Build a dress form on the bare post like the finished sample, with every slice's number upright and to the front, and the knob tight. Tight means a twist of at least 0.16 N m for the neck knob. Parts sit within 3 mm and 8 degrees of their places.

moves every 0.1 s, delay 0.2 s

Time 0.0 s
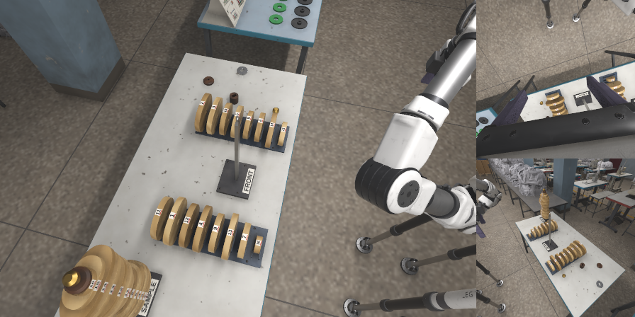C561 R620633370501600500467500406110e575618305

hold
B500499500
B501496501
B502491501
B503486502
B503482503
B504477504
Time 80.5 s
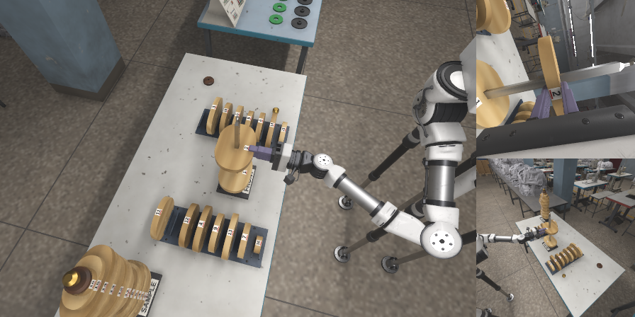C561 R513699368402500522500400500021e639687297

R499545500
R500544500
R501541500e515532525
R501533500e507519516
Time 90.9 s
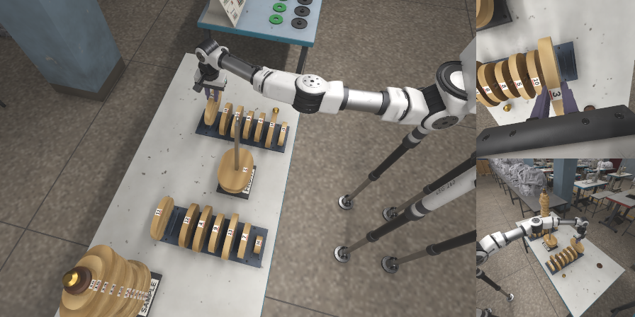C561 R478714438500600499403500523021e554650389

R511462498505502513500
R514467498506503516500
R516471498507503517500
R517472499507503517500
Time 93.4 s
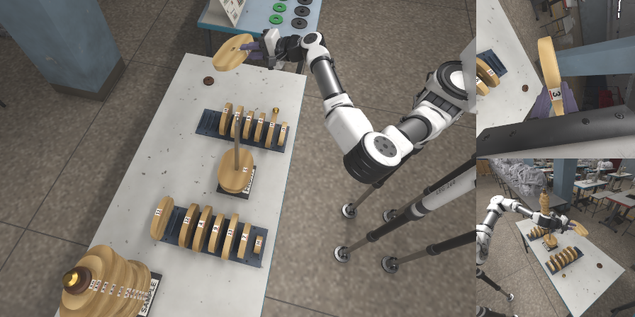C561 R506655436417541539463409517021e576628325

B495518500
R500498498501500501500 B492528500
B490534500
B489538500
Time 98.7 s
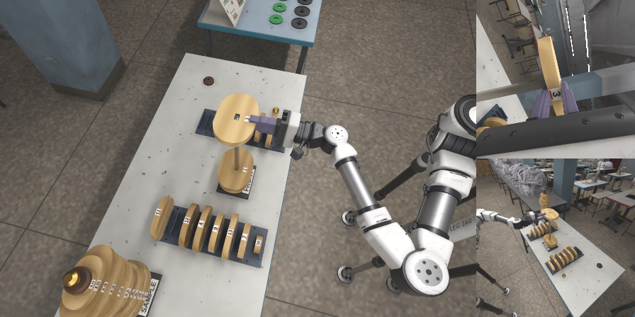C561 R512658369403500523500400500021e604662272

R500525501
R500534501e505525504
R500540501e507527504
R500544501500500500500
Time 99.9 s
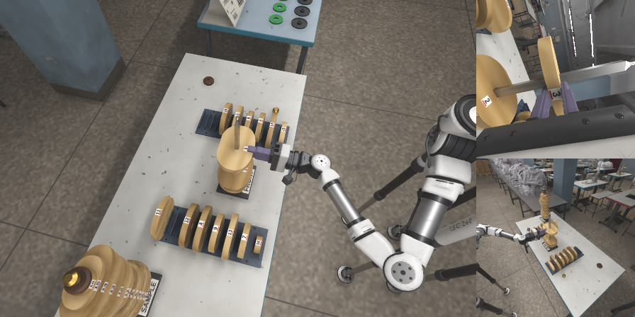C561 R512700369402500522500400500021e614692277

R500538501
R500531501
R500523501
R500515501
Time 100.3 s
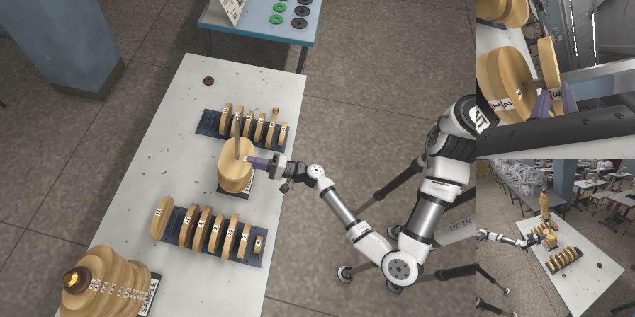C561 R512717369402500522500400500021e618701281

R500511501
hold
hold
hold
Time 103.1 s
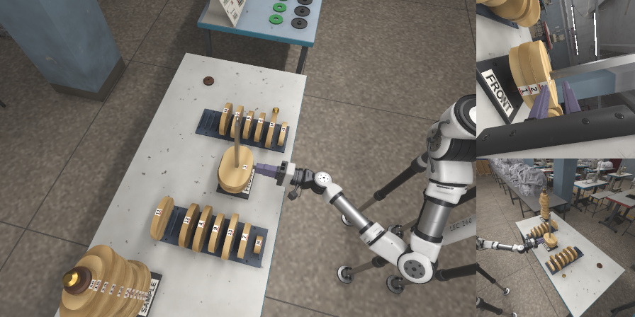C561 R520725367403500522500400500025e638713286

R501499497500499498511e519514517
R502499491500499497500
R500499482499498494500
R496498472498497490500
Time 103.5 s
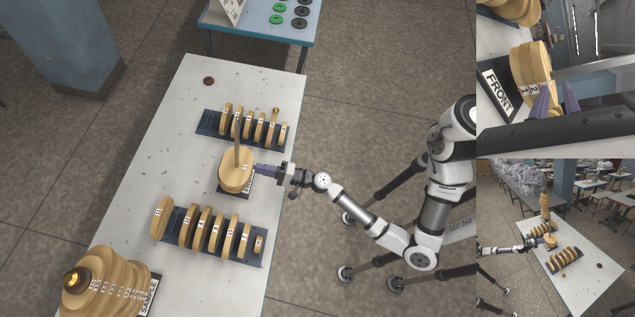C561 R520725366402501522499400500025e648722296

R493497465498496486500
R492497458498496484500
R492496454497496483500
R492495452497495482500
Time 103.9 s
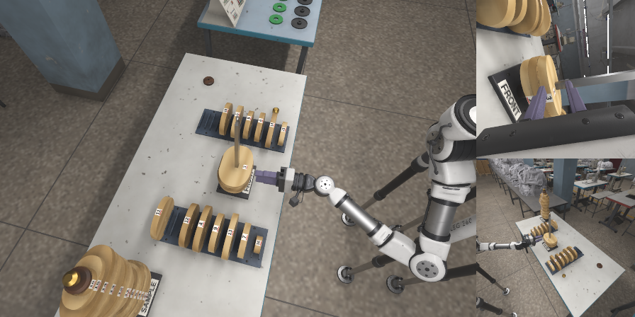C561 R519724356403514518486401501036e644712285

R491494453497495481500e480436469
R490494456497495481500
R488495460497496481500
R486496464497497481500
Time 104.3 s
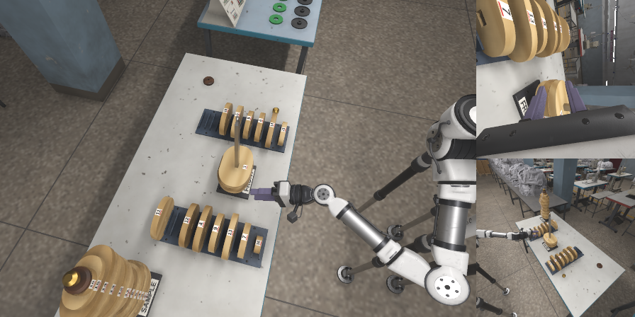C561 R517722338408538512462407503036e636688270

R484497468497498481500
R483496473497499481500
R481497479497500481500
R480498483497501481500
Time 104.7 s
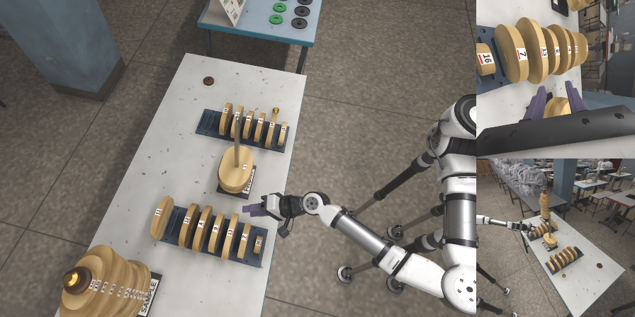C561 R511721323421561506439421504036e625659264

R477499488497501481500e458445527
R475498491497501481500e460467527
R473499497497502481500e461489525
R473499500497504481500
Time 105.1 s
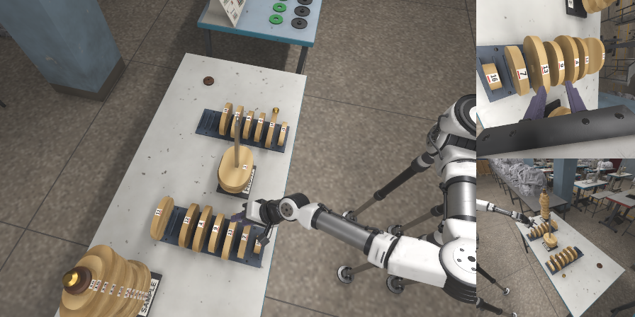C561 R503720315439579504421439508036e609632271

R472500503497505481500
R472500503497505481500
R472500504497504482500
R473500504497504482500
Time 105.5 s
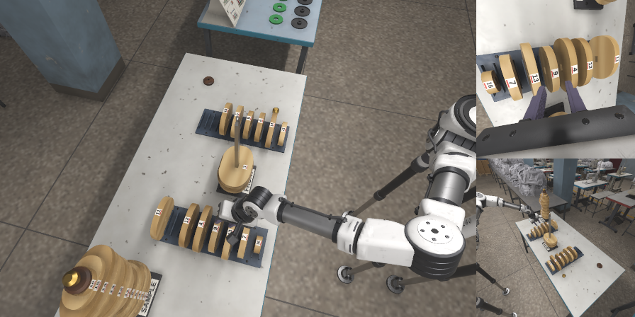C561 R492719314462592503409462513036e593631281

R475502504498504484500
R477503503498503486500
R482509501498502489500
R487515501498501492500
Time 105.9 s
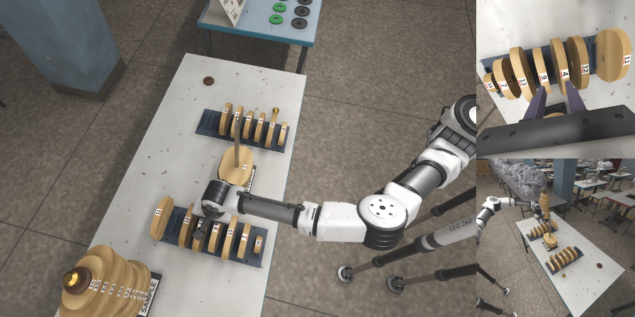C561 R481719316486599502403486520036e576640295

R492519500498501495500
R494516500
R497510500499500499500
hold
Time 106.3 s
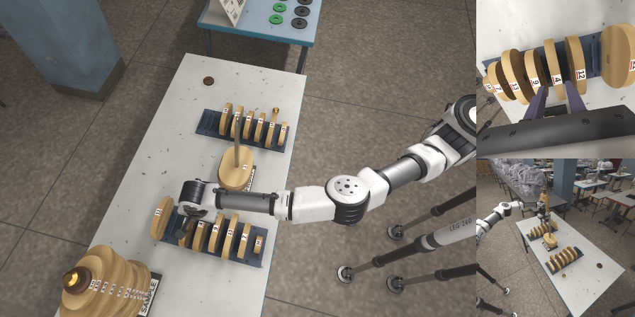C561 R476725316499600501403499523036e565649310

hold
hold
hold
hold
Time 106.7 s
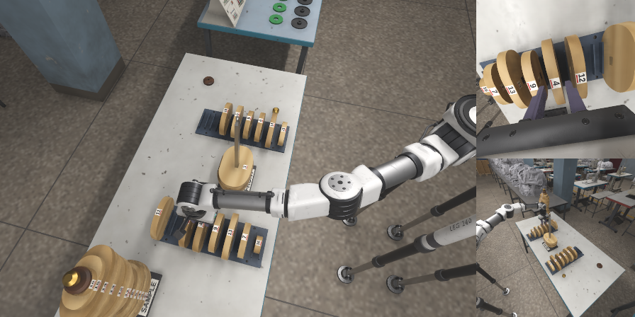C561 R475727316500600500403500523036e564652312

R499503500e499498502
R499507499
R499510499
R500513499
R500513500
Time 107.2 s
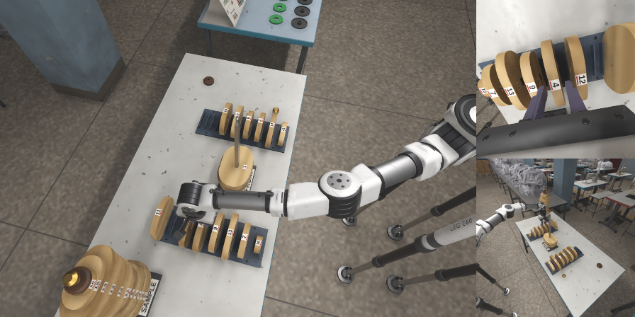C561 R475729316500600500403500523036e564651313

R500513499
R499510499
R500508499
R500504500
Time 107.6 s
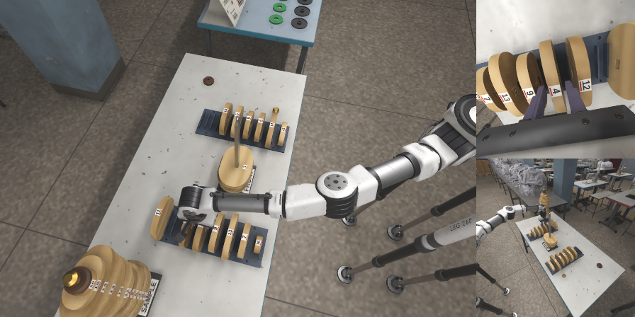C561 R475733316500600500403500523036e563655314

R500502499
hold
R500500500500500500464
hold
hold
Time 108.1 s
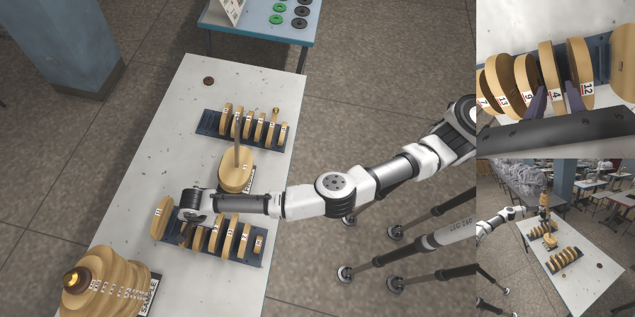C561 R475736316500600500403500523036e563656315

hold
hold
hold
hold
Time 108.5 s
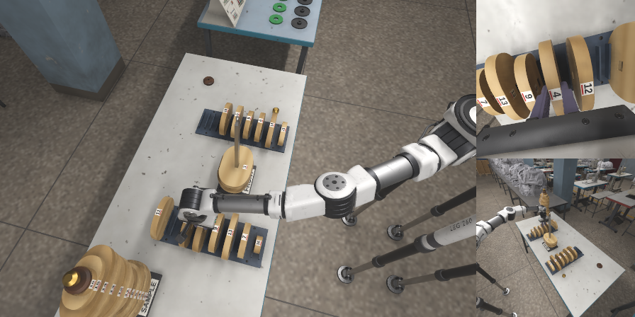C561 R475736316500600500403500523021e563656315

hold
R500496500
R500490500
R499479499
R499470500
R500463500e503477495
R500460500e504476495
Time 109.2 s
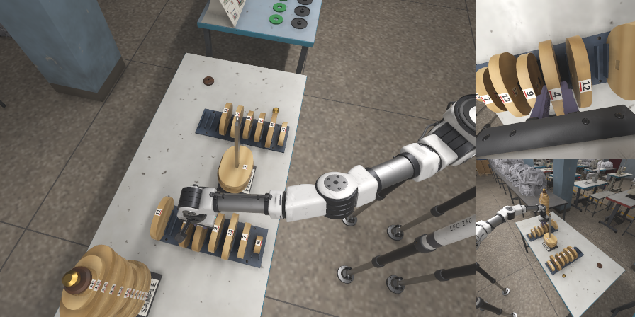C561 R475733316500600500403500523021e563654314

R501458499e503476496
R502459500e505477496
R502460501501499503500e509474488
R503462502501498507500e516471478
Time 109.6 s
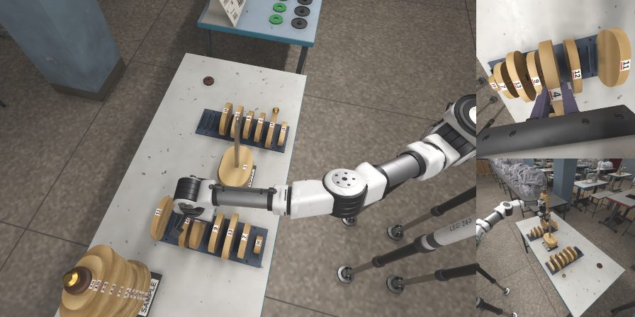C561 R475717315500600500403500523021e564645312

R505465501502498512500e525470466
R508469502503497515500e532469462
R509473502503497517500
R509476503503496518500
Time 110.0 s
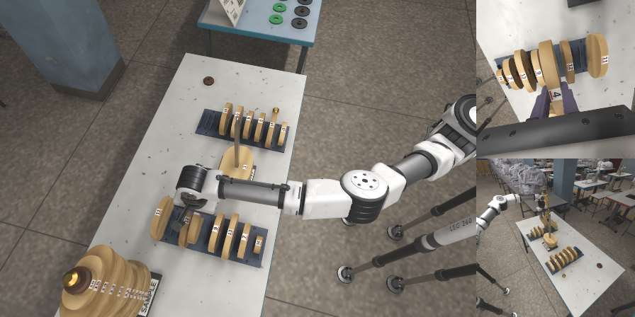C561 R476701316491600500403491521021e571634304

R510478503504496518500e535483468
R510478502504497518500e535491469
R510476503504497518500e534497471
R510476504503497518500e533502473
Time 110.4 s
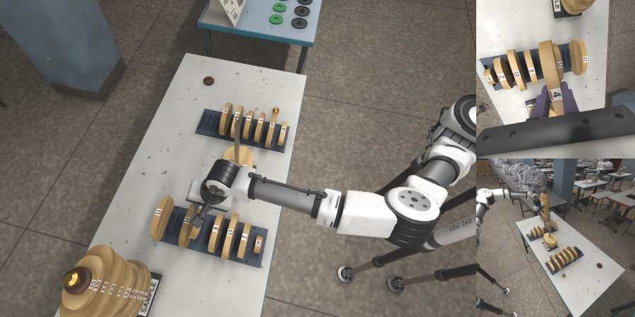C561 R479692317466594503407466515021e585624290

R510476506503497518500e531506475
R510476506503497518500e529507478
R511475508503497519500
R513475510503498519500
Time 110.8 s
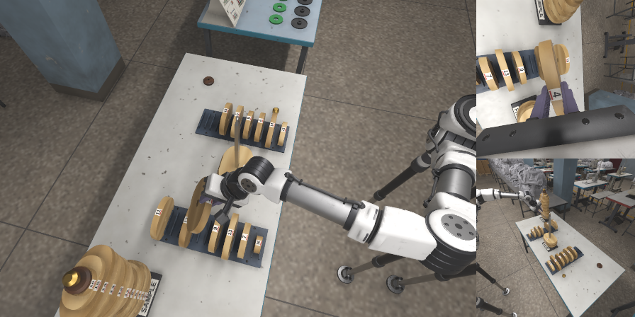C561 R483683318446584504416446510021e599624279

R515474513503499519500
R516474515503499518500
R516474517502499518500
R516473518502499519500
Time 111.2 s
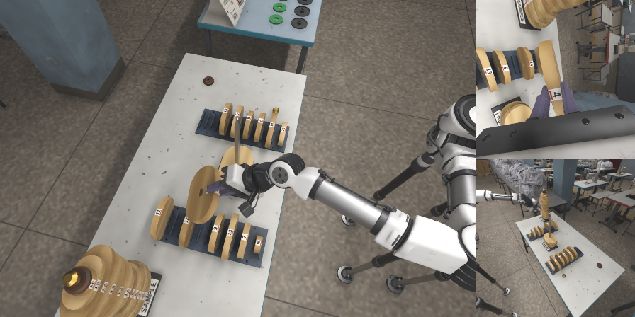C561 R488672323424565505436424505021e610624273

R517473521502499519500
R518473523502500519500
R518473525502500519500
R519473527502500520500
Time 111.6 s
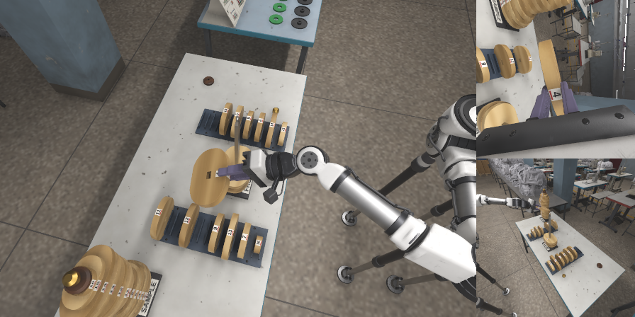C561 R495661330410543505457410502021e617632268

R520475530501501519500
R520478532501503517500
R518485533501504513500e487521504
R515492533501505510500
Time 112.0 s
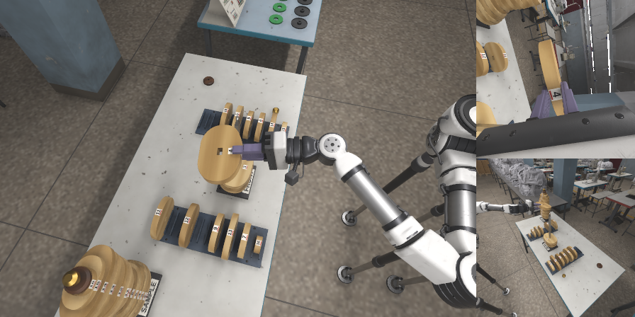C561 R502650341402518505482402500021e616646266

R512499534501506507500
R510503534501507504500
R509506534501507503500e484509507
R508506532500507502500e485507507
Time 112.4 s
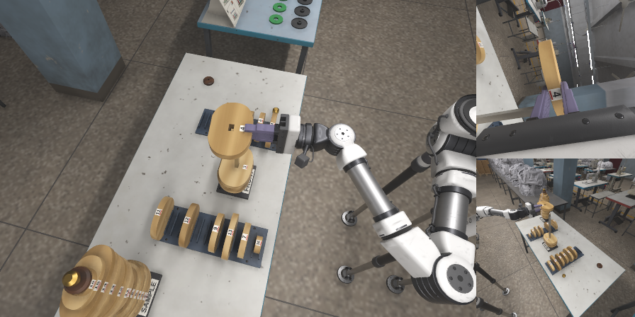C561 R509646355401503512497400500021e610654268

R506506524500506501500e488506508
R503503516500504501500
R501501508
hold
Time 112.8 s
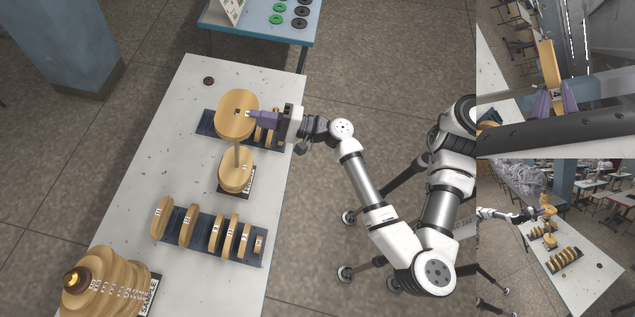C561 R511649367402501521499400500021e604657271

R500500500
hold
hold
hold
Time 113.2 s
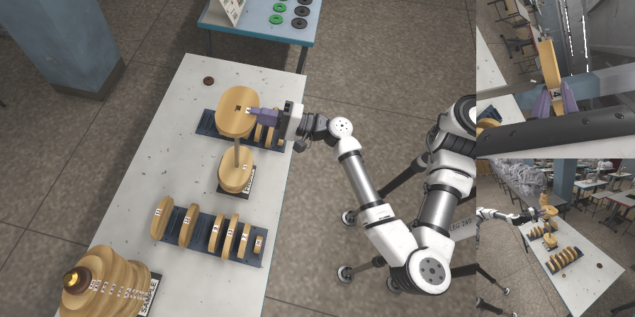C561 R512649369403500523500400500021e603658272

R500503499
R499507499
R499511499
R499512500
R499514500
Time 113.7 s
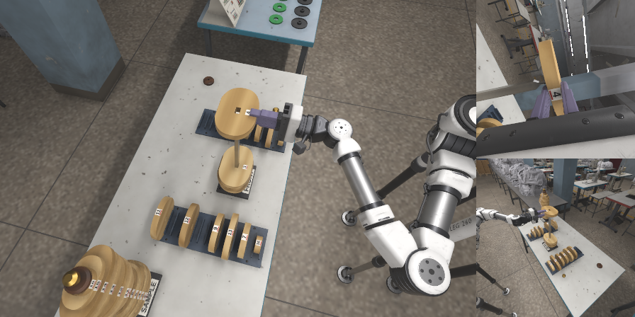C561 R511651369403500523500400500021e603659272

R499514500
R500514500
R500514500
R500514500
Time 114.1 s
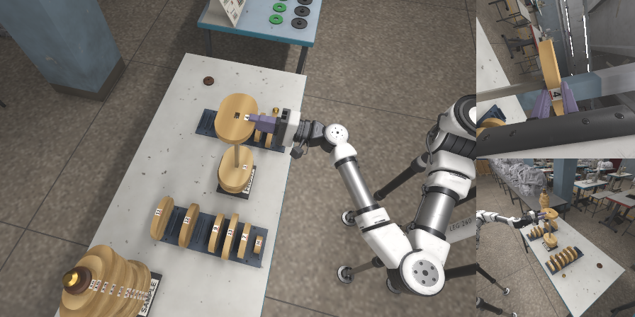C561 R511657369403500523500400500021e604664272

R500516500
R500523500e505516501
R500530500e507521502
R499537500e510527502
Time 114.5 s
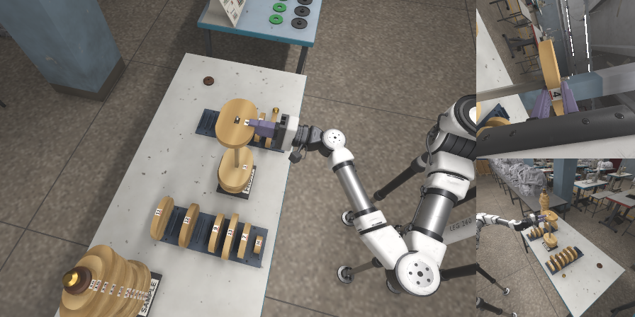C561 R511663369403500523500400500021e605669273

R499542500e511532505
R499545501e512533506
R500546501e514532507
R500546501e515530507
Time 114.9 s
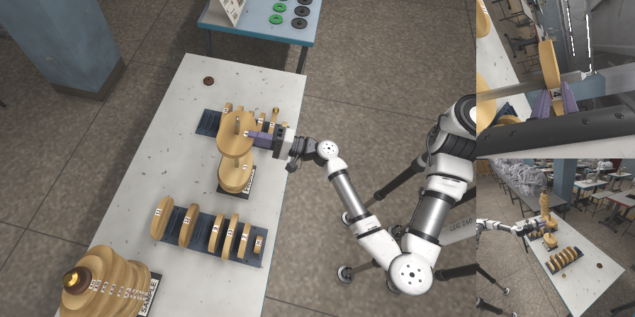C561 R511678369403500523500400500021e609679274

R499546500
R500545500
R501544500
R501542500
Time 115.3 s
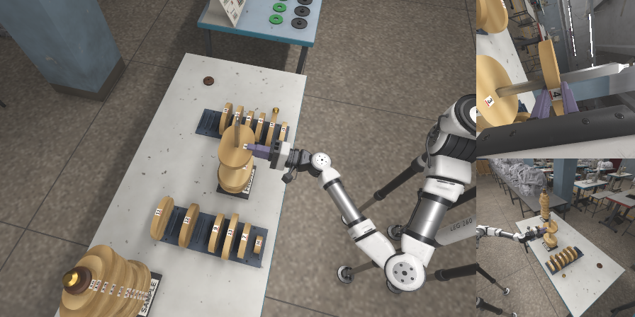C561 R511697369403499522500400500021e614692277

R501538501500501500500
R501530501
R500523500
R500516500
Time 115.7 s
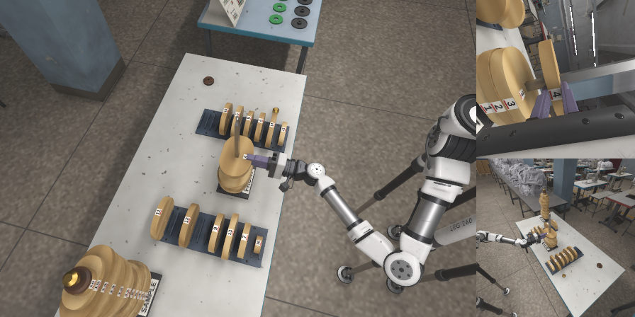C561 R511713369403500523500400500021e620702282

R500511500
R500506500
hold
hold
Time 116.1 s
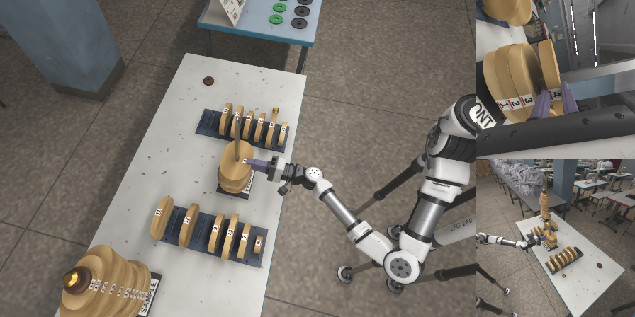C561 R511720369403500523500400500021e622706284

hold
R500499500500500500515
R500499500500500500504
hold
hold
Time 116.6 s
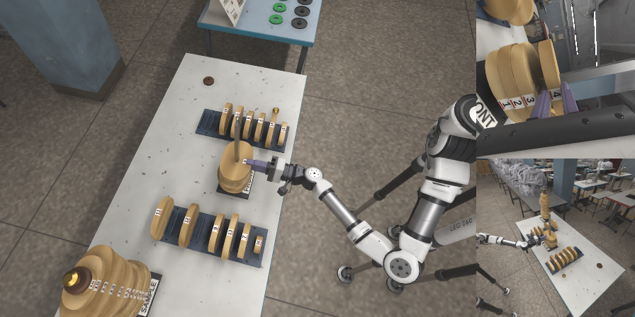C561 R511720369403500523500400500021e623706284

hold
hold
hold
hold
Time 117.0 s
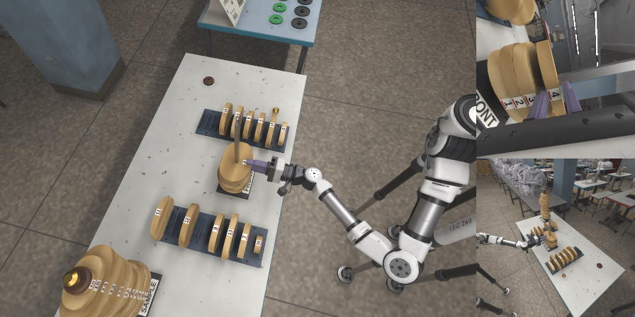C561 R511721369403501523499400500027e623706284

R504496499
R507496498
R510496497
R512496497
R513496497
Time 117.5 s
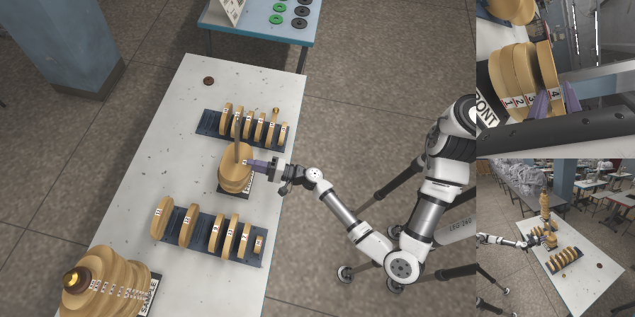C561 R512721369403501523499400500027e623705283

R515496497
R514495496
R513497498500500501510
R510502503499500498500
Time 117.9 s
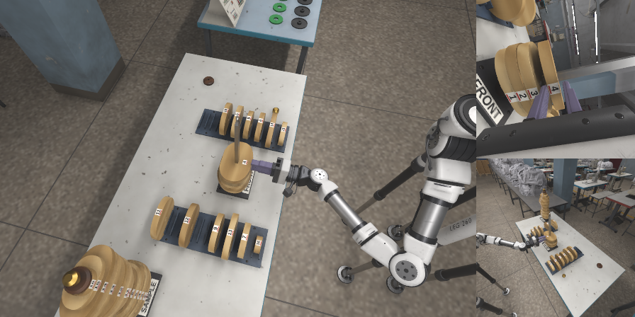C561 R517720368403501523499400500026e627705282

R510502511498501495500
R510501522497502492500
R511501531496503489500
R512502539495504486500
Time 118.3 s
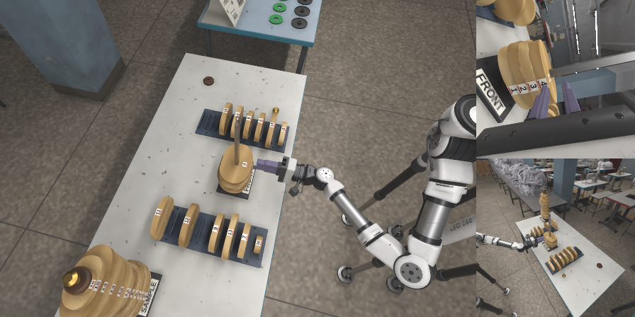C561 R521719369403503524497400501027e628703280

R514503543494505484500e452488512
R516502546494505482500
R516501545493505482500
R514501544494505482500
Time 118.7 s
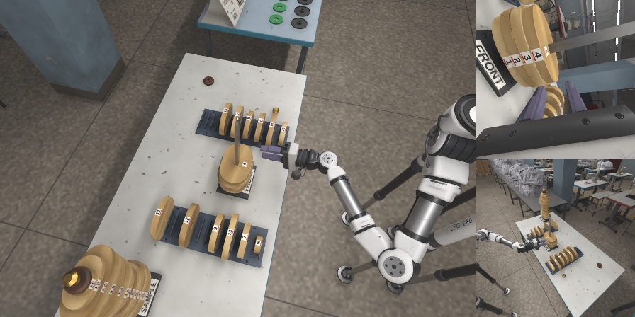C561 R526720383406522528479402508036e613700283

R511501541494504483500
R508501538494503482500
R505501536493502482500
R500501533494501482500
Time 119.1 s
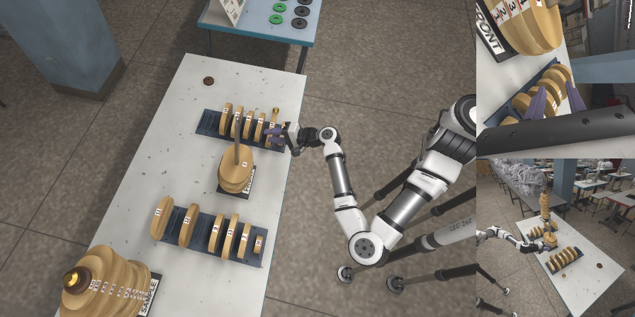C561 R530721399415544531459410516036e594698294

R496502530494501482500
R491501526494500482500
R488500524494499482500
R484499521494498482500
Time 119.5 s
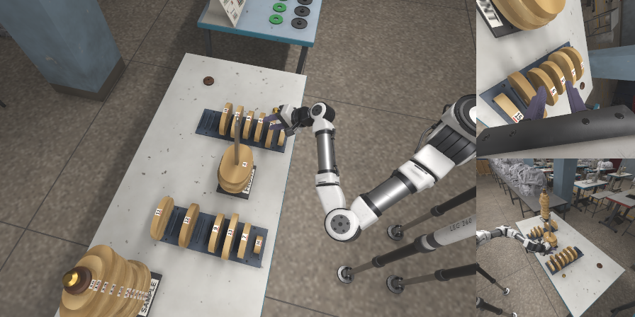C561 R531721415432568528437427525036e579696309

R481499517494497482500
R477500515494497483500
R475501514494496483500
R473501513493496483500
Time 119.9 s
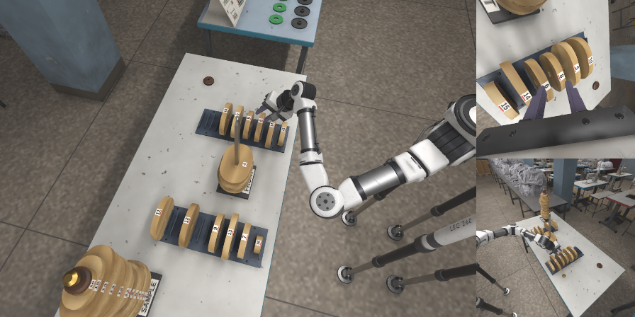C561 R526721423449583521422445529036e569690324

R473499512493496483500
R473499512494496483500
R474499511494495484500
R478502509495496486500
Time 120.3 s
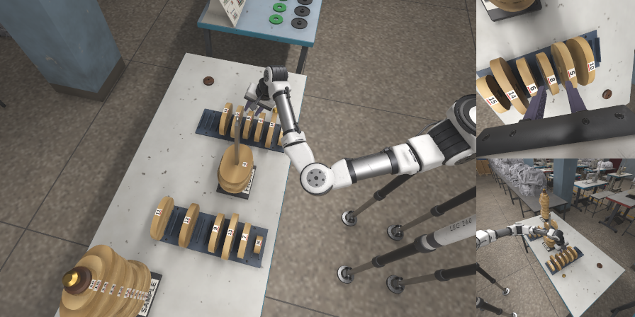C561 R514722428473596510408471528036e561683339

R482505507496497489500
R486512504497498492500
R490518504498498494500
R494518502499499496500e501499513
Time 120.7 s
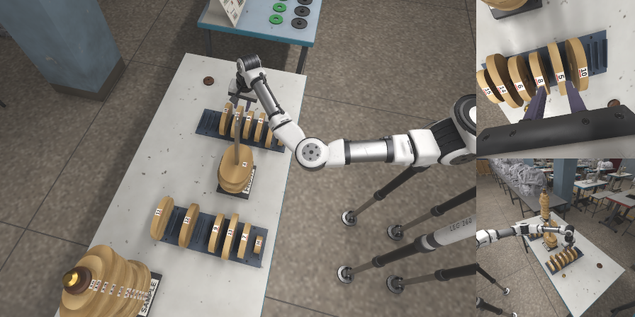C561 R505722432493600502403493524036e558676355

R498513501
R499507500
hold
hold
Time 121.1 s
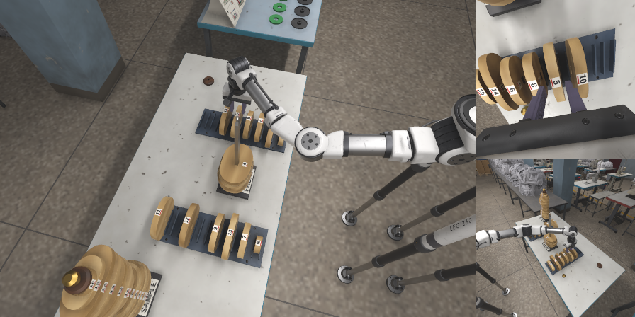C561 R503729433500600500403500523036e559675362

R500500500499500500500
hold
hold
hold
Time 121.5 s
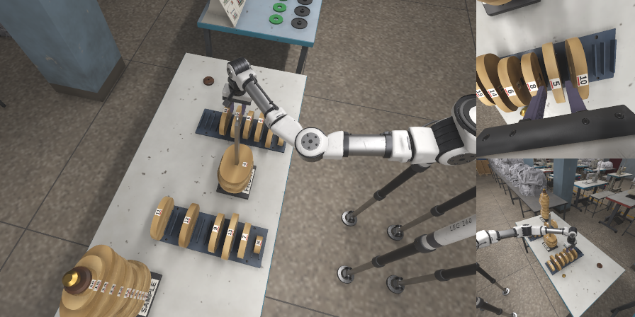C561 R503730433500600500403500523036e559675362

Re499495497
R500499500e496485495
Re494477495
Re494473496
